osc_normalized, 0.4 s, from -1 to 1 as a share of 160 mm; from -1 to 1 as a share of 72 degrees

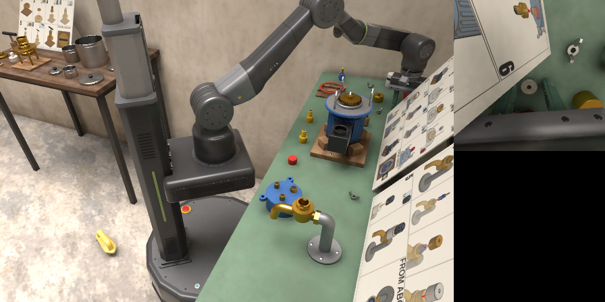R 745 -4 774, 0 0 -100, -71 70 0, 40. Base. Camera -49 -948 1459, 12 78 -61, 98 -20 -6

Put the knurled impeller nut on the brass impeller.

[-0.001, 0.000, 0.024, 0.000, 0.000, 0.000, 0.77, 0.000, 0.000, 0.000]
